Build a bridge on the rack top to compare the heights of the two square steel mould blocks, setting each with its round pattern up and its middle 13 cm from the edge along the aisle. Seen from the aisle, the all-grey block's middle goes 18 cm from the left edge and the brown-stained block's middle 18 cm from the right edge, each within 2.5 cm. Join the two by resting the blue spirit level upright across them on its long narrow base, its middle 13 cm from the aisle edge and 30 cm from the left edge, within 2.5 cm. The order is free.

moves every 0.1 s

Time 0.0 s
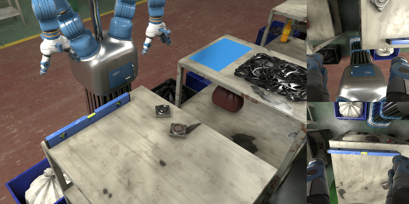C541 R406640459500600500570500571114t500428616i515570617m485570617e376565527 L501649515500600499430499429114t500572616i515429617m485429617e484570587

hold
R508503501500501500500t500501501i500499501m500499501
R521509503500502500500t500504502i500497501m500497501
R535514504500504500500t500503500i500496500m500496500
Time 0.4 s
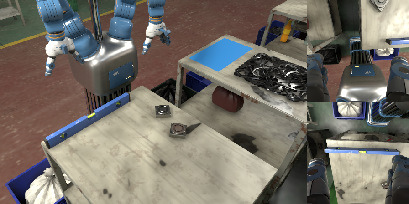C541 R412643460500600500572500569114t500430617i515569618m485569618e377565526 L501649515500600499430499429114t500572616i515429617m485429617e484570587

R544518504500506500500t500504502i500496501m500496501
R547520504500507500500t500499499i500500499m500500499
R548519503500508499500t500502499i500500499m500500499
R548520503500509499500t500503501i500497501m500497501
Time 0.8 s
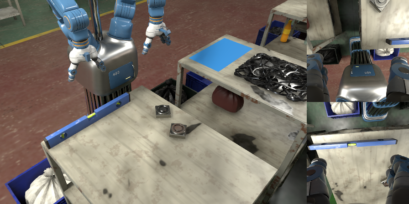C541 R433652461500600500580500560111t500432617i515567618m485567618e385568516 L501649515500600499430499429114t500572616i515429617m485429617e484570587

R548521503500510499500t500500499i500499499m500499499
R548521503500510499500t500503499i500496499m500496499
R548521504500510500500t500502499
R548521505500511499500t500503499i500496499m500496499
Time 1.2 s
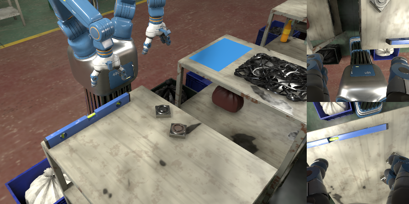C541 R455661462500600500588499547104t500435616i515562617m485562617e398574507 L501649515500600499430499429114t500572616i515429617m485429617e484570587

R547521506500511499500t500503500i500496500m500496500
R547520506499511499500t500504499
R548521505499511499500t500501500
R549521504500510499500t500505501i500495501m500495501
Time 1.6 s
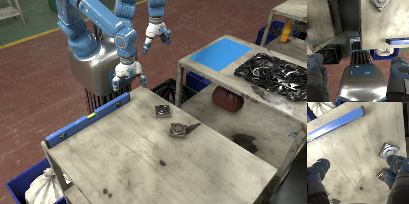C541 R476671465501600500595499531098t500438616i515559617m485559617e414581501 L501649515500600499430499429114t500572616i515429617m485429617e484570587

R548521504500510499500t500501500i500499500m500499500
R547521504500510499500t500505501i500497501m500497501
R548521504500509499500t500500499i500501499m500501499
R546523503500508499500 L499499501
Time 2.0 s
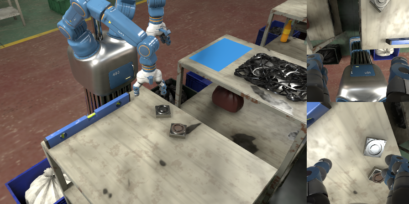C541 R498681466502600500598498517093t500441616i515557618m485557618e432593499 L501649515500600499430499429114t500572616i515429617m485429617e484570587

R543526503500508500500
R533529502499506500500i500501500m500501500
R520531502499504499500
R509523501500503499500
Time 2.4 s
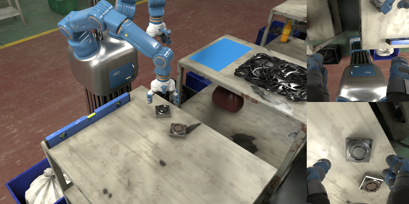C541 R511694467501600500600499508096t500440616i515559617m485559617e446607499 L501649515500600499430499429114t500572616i515429617m485429617e484570587

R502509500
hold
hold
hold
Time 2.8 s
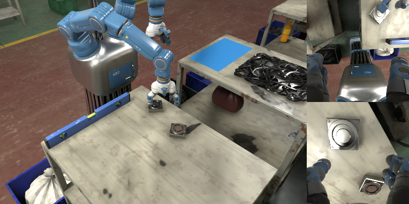C541 R511695467502600500600498508096t500440616i515559617m485559617e447609499 L501649515500600499430499429114t500572616i515429617m485429617e484570587

hold
hold
hold
R492499509
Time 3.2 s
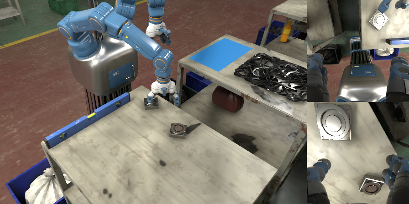C541 R510695468502600500600498508096t500440616i515559617m485559617e447609499 L501649515500600499430499429114t500572616i515429617m485429617e484570587

R483499519500501500500
R477498524499502500500
R474497527500502500500
R476498525500502500500
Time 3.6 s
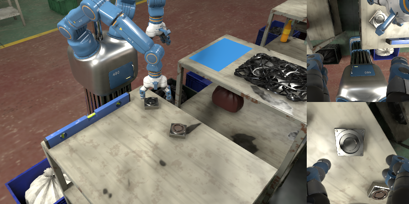C541 R500694478502600499600498505096t500440616i515559617m485559617e440598501 L501649515500600499430499429114t500572616i515429617m485429617e484570587

R481499519500502500500
R490499510
R497499503
L500500500
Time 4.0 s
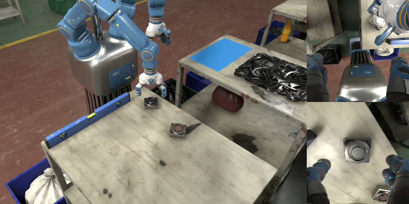C541 R497694482502600499600498504096t500440616i515559617m485559617e437593503 L501649515500600499430499429114t500572616i515429617m485429617e484570587

hold
R500501501
R499511501500499500500
R499521501500498500500t500503500i500497500m500497500
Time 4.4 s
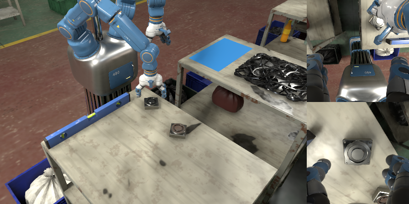C541 R496697482502600499600498505096t500440616i515559617m485559617e438594503 L501649515500600499430499429114t500572616i515429617m485429617e484570587

R499528500500497500500i500498500m500498500
R499529500500497500500t500507501i500495501m500495501
R499523501t500504500i500496500m500496500
R499516502t500504500
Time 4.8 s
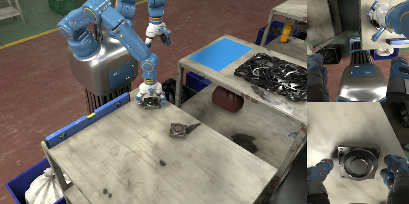C541 R496708482502600500600498508086t500445616i515554618m485554618e442600501 L501649515500600499430499429114t500572616i515429617m485429617e484570587

R499508501t500509500i500493500m500493500
R499503501t500504500i500497500m500497500
Rt500508500i500492500m500492500
Rt500511500i500489500m500489500
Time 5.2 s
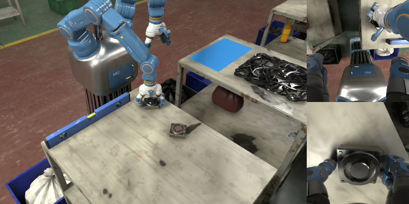C541 R496710483502600499600498508075t500451616i515549618m485549618e443601500 L501649515500600499430499429114t500572616i515429617m485429617e484570587

Rt500512500i500489500m500489500
Rt500511500
R499501500t500504499i500497499m500497499
Rt500510498i500492499m500492499
Rt500515496i500487498m500487498
hold
R499499500500499499500t500517496i500484497m500484497
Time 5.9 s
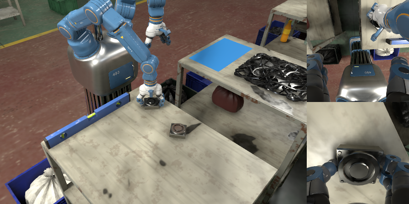C541 R496710483501600499600499508064t500457615i515544618m485544618e443601501 L501649515500600499430499429114t500572616i515429617m485429617e484570587

R496490498500496499500
R492481496500492500500
R488480494500487499500
R483483494500484499500
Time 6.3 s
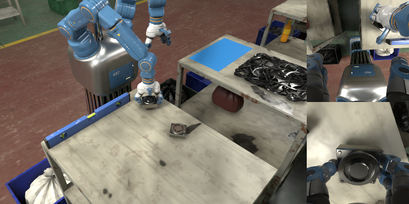C541 R493705481502600500598498520064t500457616i515544618m485544618e438598499 L501649515500600499430499429114t500572616i515429617m485429617e484570587

R482489493500482500500
R483494492500482500500
R484497491500482500500
R484497491500482500500
